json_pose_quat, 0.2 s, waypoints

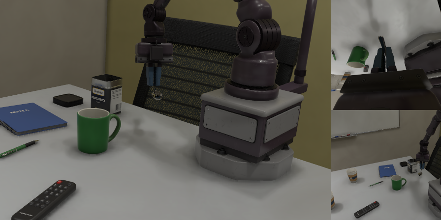R 283 25 147, -18 14 -97, -64 -77 1, 7. Camera -518 1010 479, 58 -76 -31, -78 -62 7
{"arm": {"position": [0.283, 0.025, 0.147], "rotation": [0.034, -0.933, 0.339, 0.111], "gripper": 0.007}}

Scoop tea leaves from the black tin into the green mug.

{"arm": {"position": [0.301, 0.008, 0.176], "rotation": [0.017, -0.902, 0.426, 0.069], "gripper": 0.000}}
